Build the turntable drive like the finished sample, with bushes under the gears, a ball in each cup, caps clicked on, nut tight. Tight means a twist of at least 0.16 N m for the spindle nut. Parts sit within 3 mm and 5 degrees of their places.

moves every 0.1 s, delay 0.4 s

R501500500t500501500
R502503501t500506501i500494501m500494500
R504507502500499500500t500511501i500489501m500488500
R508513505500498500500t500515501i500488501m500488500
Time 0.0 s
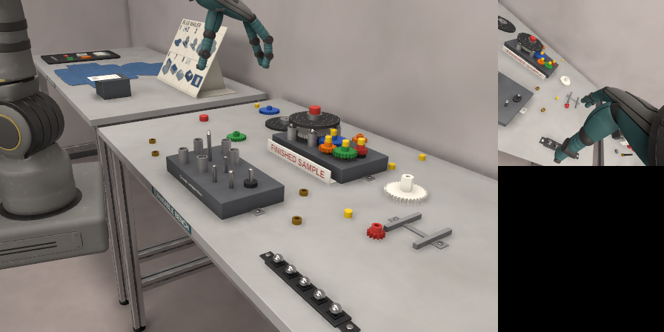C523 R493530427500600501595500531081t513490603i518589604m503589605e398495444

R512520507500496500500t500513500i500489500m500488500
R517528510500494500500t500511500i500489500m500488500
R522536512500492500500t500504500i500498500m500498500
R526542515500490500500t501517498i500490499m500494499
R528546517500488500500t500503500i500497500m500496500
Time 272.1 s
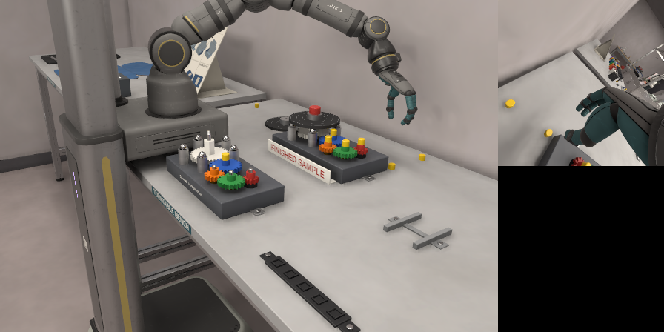C523 R591581516501600500546499411037t513515604i518564605m503565605e503508553

R499546498
R499538499
R499530499
R500521499
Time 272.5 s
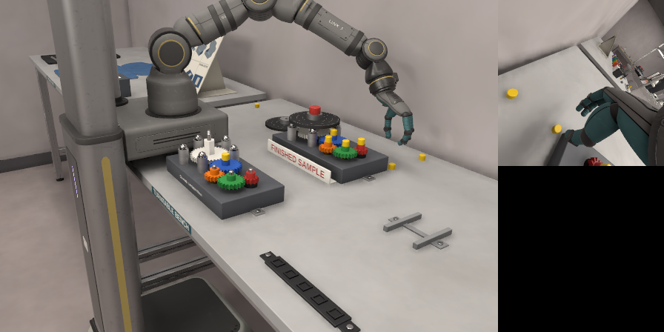C523 R591596515501600500545500411037t513515604i518564605m503565605e507515554

R500514499
R500508500
hold
hold
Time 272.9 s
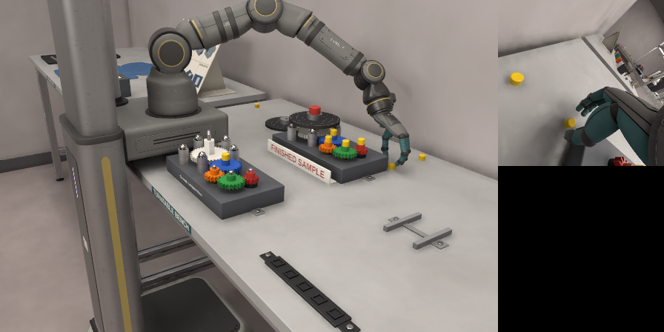C523 R590607515501600500545500411037t513515604i518564605m503565605e509521554

hold
hold
hold
R499500499t500505500i500495500m500495500
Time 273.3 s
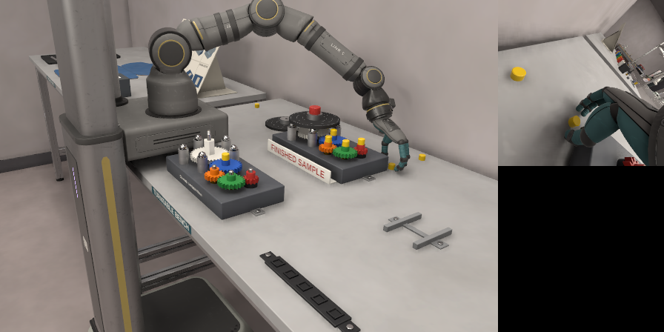C523 R590609515501600500545499411037t513515604i518564605m503565605e510523554

R499501499
Ri500495500m500495500
Rt500503500i500495500m500495500
Rt500503500i500495500m500495500
Ri500495500m500495500
Rt500503500i500495500m500495500
Rt500503500i500495500m500495500
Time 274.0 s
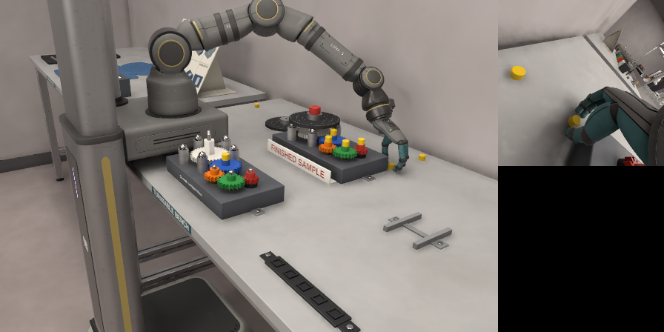C523 R590609515501600500545499411027t513519604i518559605m503559605e510523554

Rt500503500i500495500m500495500
Rt500504500i500495500m500495500
Ri500495500m500495500
Rt500499500i500499500m500495500
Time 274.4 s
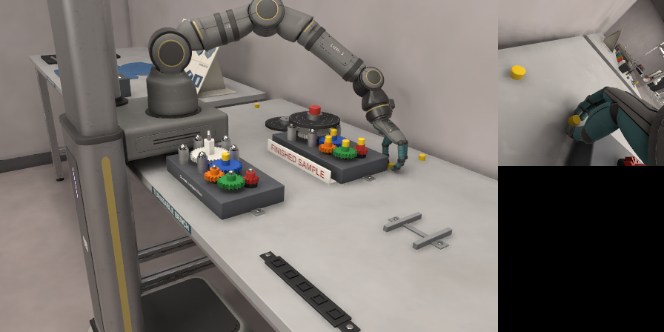C523 R590609515501600500545499411019t513522604i518553605m504553605e510523554

Rt500501500i500498499m500499500
Rt500507498i499495498m500499499
Rt501513497i499492498m500499499
Rt501512497i499493498m500498498
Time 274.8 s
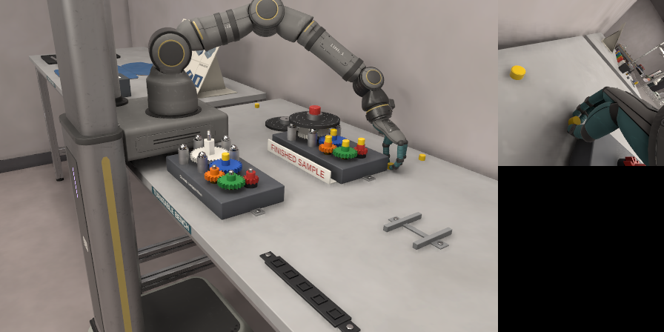C523 R590609515501600500545499411012t513524605i518549606m503548606e510523554

Rm500497498
Ri499492497m500496498
R500497500
R500492500t501511497
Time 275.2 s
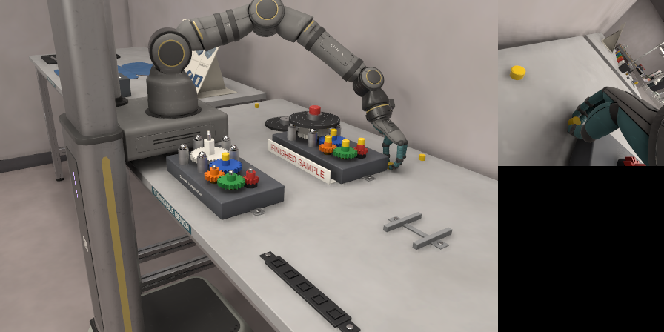C523 R590609515501600500545499411010t513525604i518548606m503548605e510523554

R500484500i500492497
R500475499
R500463499t501512497
R499453499i499492497
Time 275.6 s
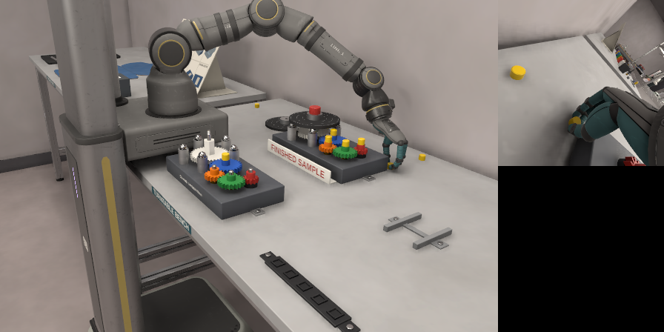C523 R590609515501600500545499411010t513525604i517548606m503547605e509522554

R494446497500498500500
R485444493500495500500t502513496
R473451486500491501500
R462461479500487501500t502514496i499491497
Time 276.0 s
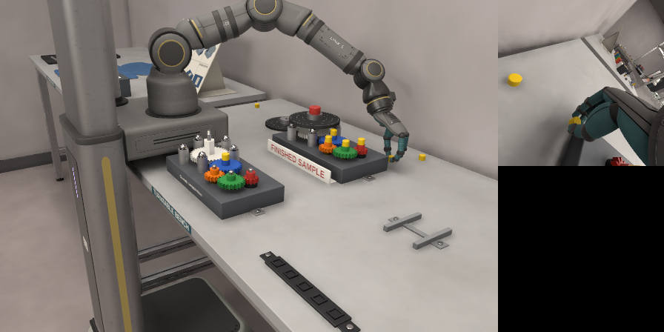C523 R590601514501600500545499411009t512525604i518548606m503547605e507516554

R453474474500485501500
R446485472500483500500i500490496
R443492472501482500500t501513496
R443494472501480500500
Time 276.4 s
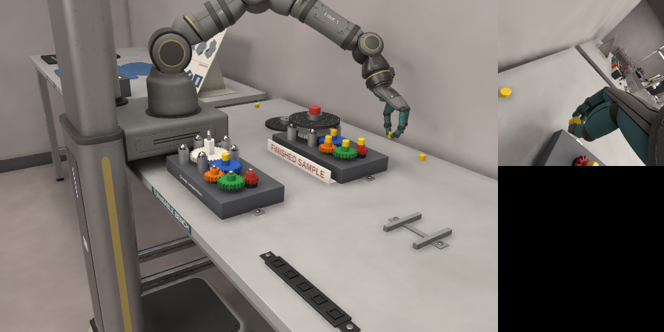C523 R585584512501600500550499413009t513526604i518548606m503547605e499502552

R444494472500479501500
R445495473500478501500
R447496476500479501500
R452496479500482500500
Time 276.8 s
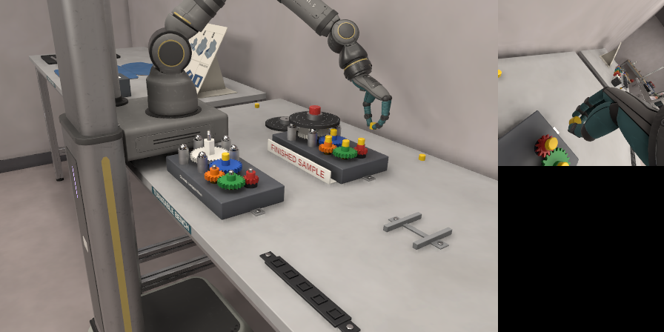C523 R569579503501600500565499424009t512526604i519547605m503547605e486489546

R457496482500484500500
R460497485500485500500
R461499485500485501500e467495484
R460499486500485501500
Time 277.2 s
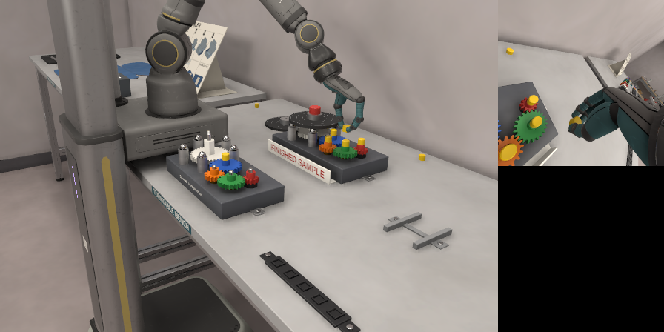C523 R551578494501600501581500442008t512526604i519547605m503547605e471482535

R457499486500484500500
R451499484500483500500
R444499483500482499500
R439501483500481499500t503513496i498492497m501495498
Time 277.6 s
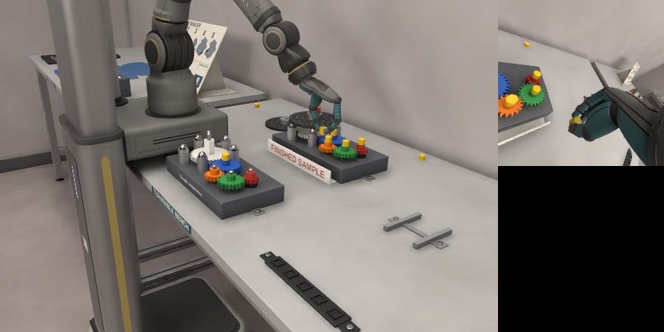C523 R538577489501600501590500455008t512526604i519547605m503548605e460480529

R437503484500482499500
R436503483500484500500
R437504483500487501500
R437504483500490501500
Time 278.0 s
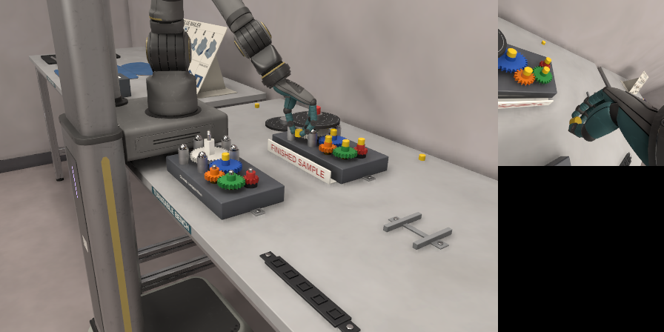C523 R522577484500600501596500473008t512526604i519546605m503548605e453479530

R439507485500493501500
R443512486
R451517488
R462522491t500513496
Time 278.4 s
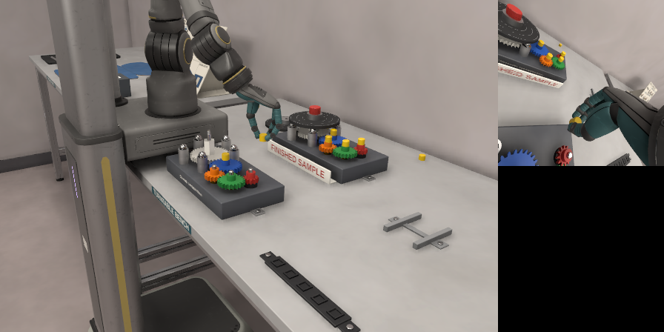C523 R502578479501600501599499489008t514526604i518547605m503548605e450478530

R474522495
R485520497
R494515499
hold
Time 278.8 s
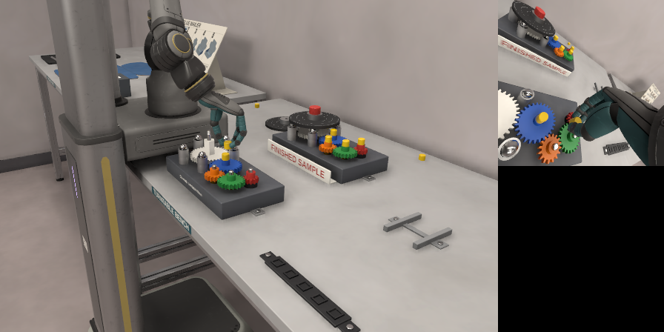C523 R485582474501600501600499494008t514526604i518547605m503548605e446480526

hold
hold
hold
hold
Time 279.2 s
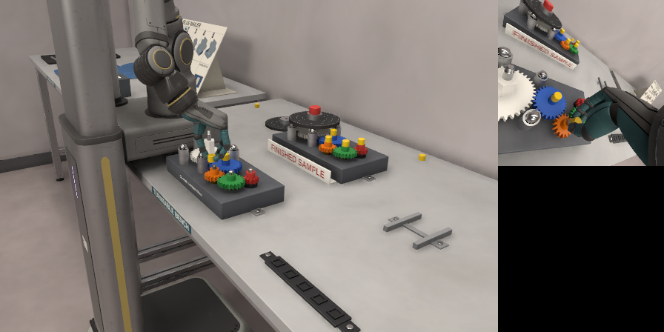C523 R479588473501600501600500494008t514526604i518547605m503548605e443481521

hold
hold
R502500501
hold
Rt499513496i499493497m500494497
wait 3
R502500501498500501500
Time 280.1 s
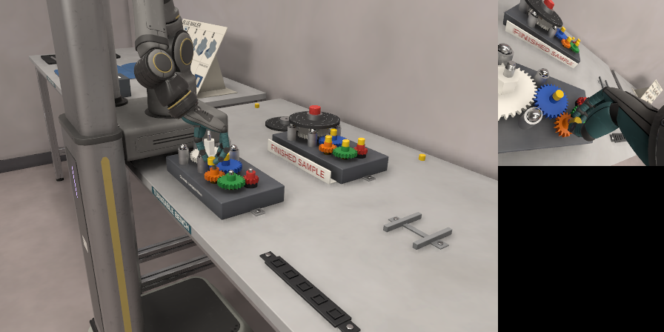C523 R480589473500600501600500494008t514526604i518547605m503548605e443481521

R503501501496500502500
R504501502495500503500
R504501502494500503500
R504500502494500503500
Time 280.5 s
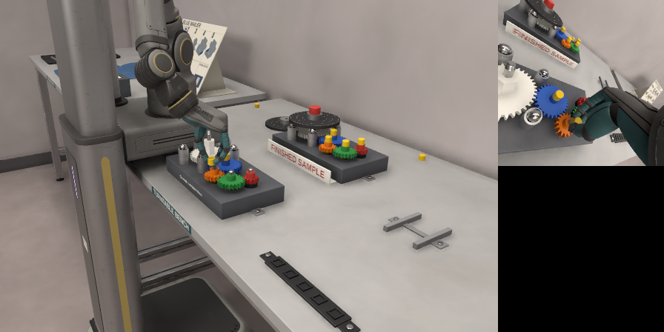C523 R480589473500600501600500494008t513526604i517547605m503548605e443481521

R504500502495500503500
R504501502
R504502501
R502503501
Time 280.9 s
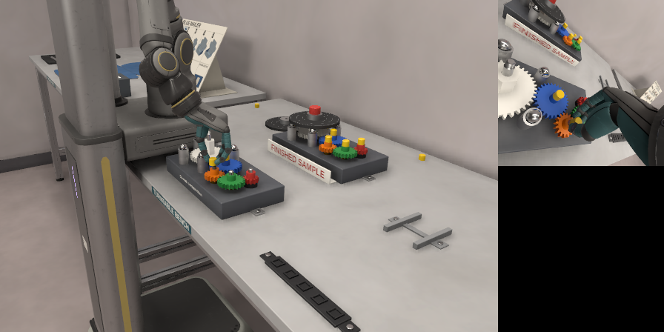C523 R481589473497600495600502494008t513526604i517547605m503548605e445480523

R501503500
R501503501
hold
R501502501
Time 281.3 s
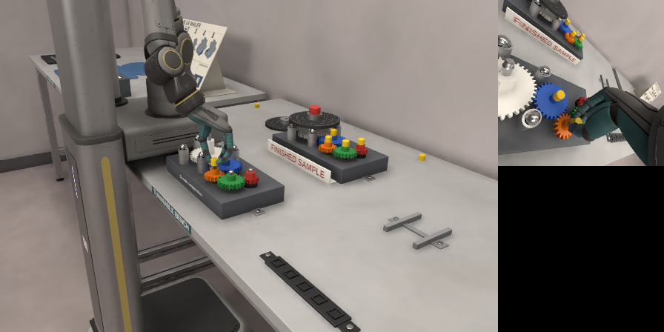C523 R481590473495600492600504494008t513526604i517547605m503548605e445480524

hold
hold
hold
R500500501
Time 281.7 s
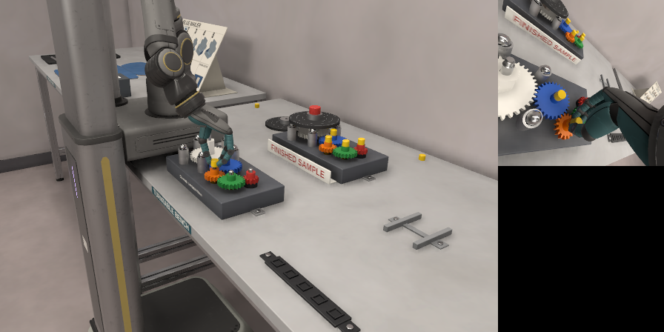C523 R481590474495600492600504494008t512527604i517546605m503548605e445480523

R500499501
Rt500513496i500494498m501493497
R500499501
R500500501
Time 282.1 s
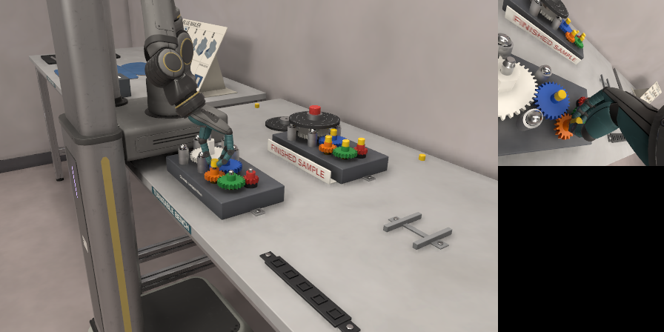C523 R481590474495600492600504494008t512527604i517546605m503548605e445480523

R500501501
R501502501
R501503501
R501503500
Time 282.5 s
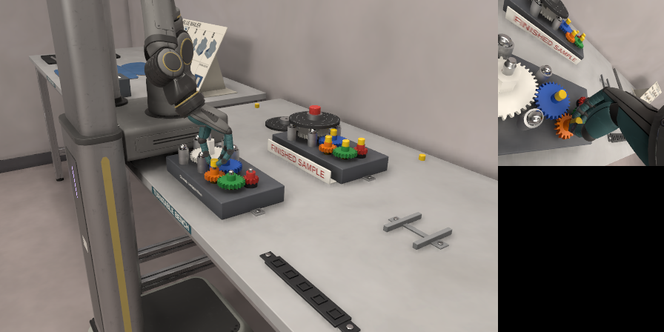C523 R481590474495600492600504494008t512527604i518546605m503548605e445480524

hold
hold
hold
Rt500515495m501492496
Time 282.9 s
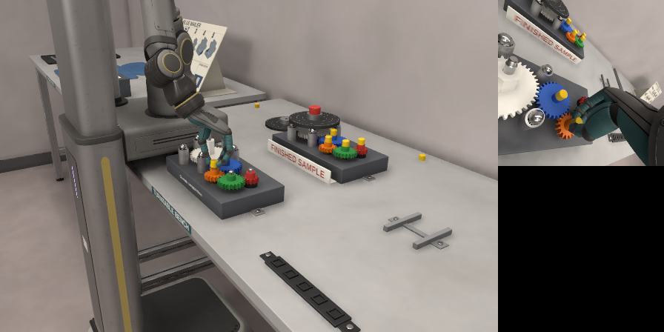C523 R481591474495600492600504494008t512527604i518546605m503548605e445480523

R501501500t501522491i499488495m501489494
R501502500t502525489i499487494
R501503500t502525489i499486494m501487493
R501503500
R501504500
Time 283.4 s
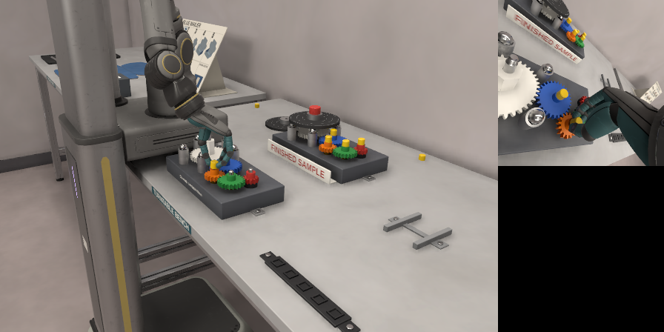C523 R481591474495600492600504494008t512527604i518546605m503548605e445481522

R501504500i498489495
R501505500
hold
R500506499
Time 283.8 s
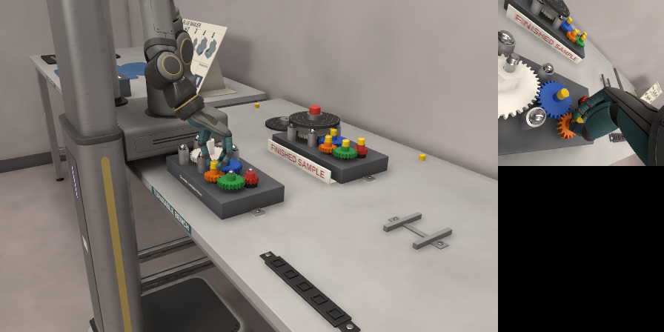C523 R481592474496600492600504494005t513528604i518544604m502548605e444481522

R500506499500500500500
R500506499
R501500499t503524489i501486493m502491496
hold
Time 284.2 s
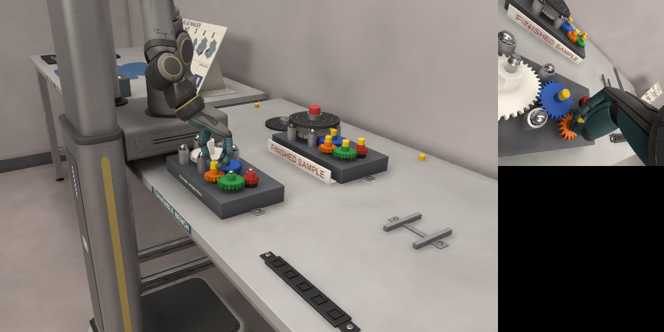C523 R481592474496600492600504494005t513528604i516544604m502547605e444481521

hold
hold
hold
hold
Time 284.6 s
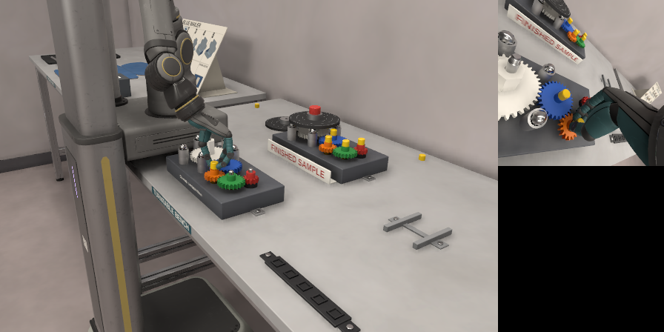C523 R481592474496600492600504494004t514528604i516543604m502547605e444481522

R501500500
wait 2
Rt501523490m501490495
R501500500
hold
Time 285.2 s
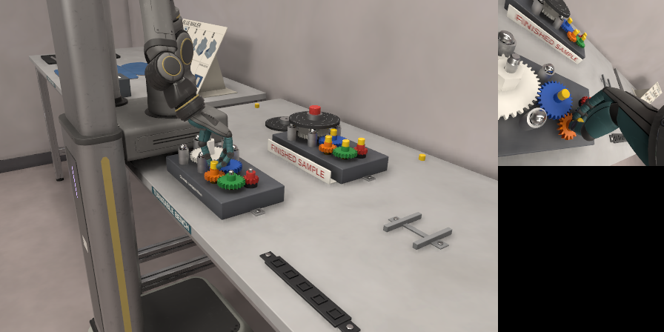C523 R481592474496600492600504494004t514529603i516543604m503548605e444481522

hold
hold
Rt500520492i500487494m502490496
Rt500509497i500494498m501496498
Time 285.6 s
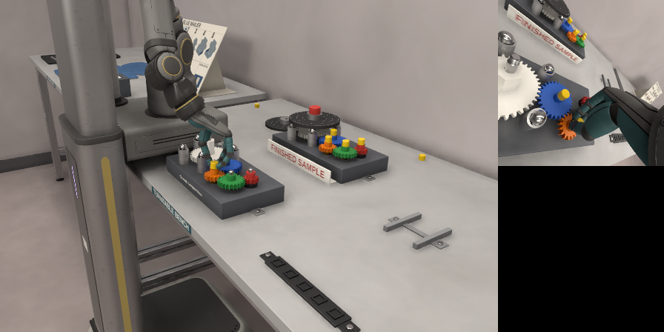C523 R481592474496600492600504494004t514529603i516543604m502547605e444481522

Rt500499500i500501500m500500499
Rt500498500i499502500m500501499
Rt500498500i500503500m500502500
Rt500499500i499502500m500502500
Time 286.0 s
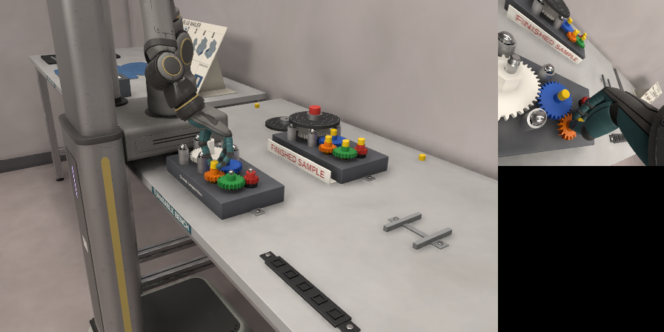C523 R481592474496600492600504494003t515529603i517542604m502548605e444481522

Rt500497500i499504500m500504500
Rt499490500i499514500m500510500
Rt498489500i501517500m501510500
Rt498494501i501512501
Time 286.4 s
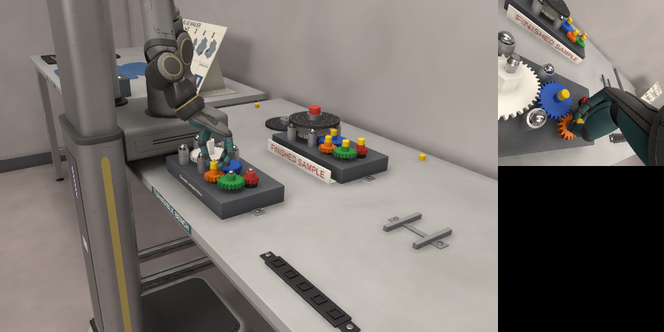C523 R481592474496600492600504494009t515526604i517546604m501550605e444481522

Rt499499501i501504501m502503501
hold
Ri501499500m501500500
hold
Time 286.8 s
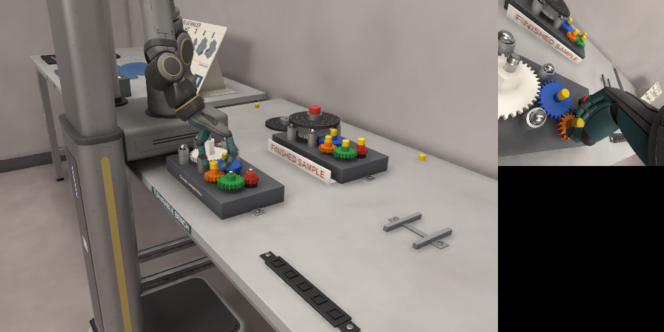C523 R481592474496600492600504494031t513517604i517561605m502560605e444481522

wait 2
R500499499501500499500
R499499497503500498500
R498498496505500498500
R498498495505500498500
R499498496505500498500
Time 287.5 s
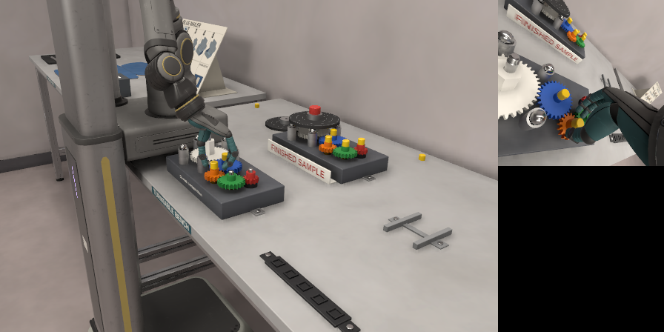C523 R481592474496600492600504494030t513518605i518561605m503560605e444481522

R499498497505500497500
hold
hold
R500499500
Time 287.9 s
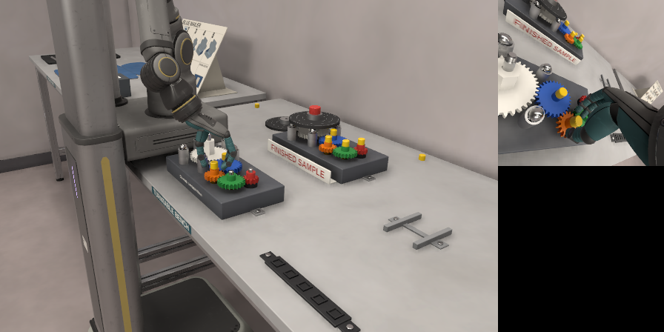C523 R480592473498600497600501494030t513518605i518561605m503560605e443482519

hold
hold
hold
Rt500507499i500496500m500495500
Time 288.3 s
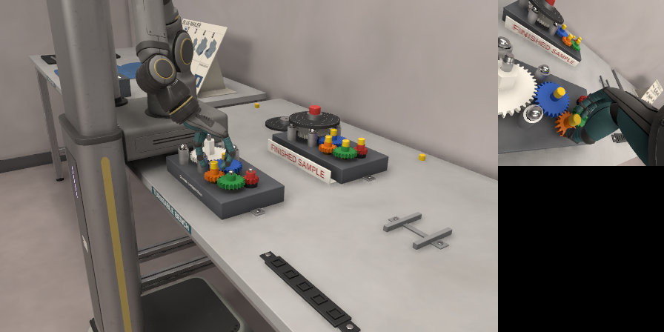C523 R480591472500600500600500494030t513518605i518561605m503560605e443482518

R502499501
Rt500506500i500496500m500495500
Rt500504500i500496500m500495500
Rt500503500i500496500m500495500
Rt500504500i500496500m500495500
Rt500504500i500496500m500495500
